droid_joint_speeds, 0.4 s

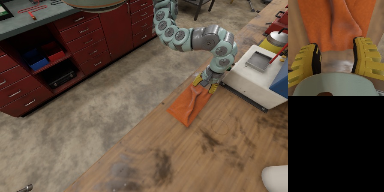R joints 24 8 29 22 58 -38 97, 489 -272 41, 0 0 -100, -84 54 1, 53. Torso joints 737. Camera 202 -629 522, -1 52 -85, 100 2 0

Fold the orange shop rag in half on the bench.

[0.10, 0.03, 0.04, 0.01, 0.09, -0.05, -0.38, 0.45, 0.000]
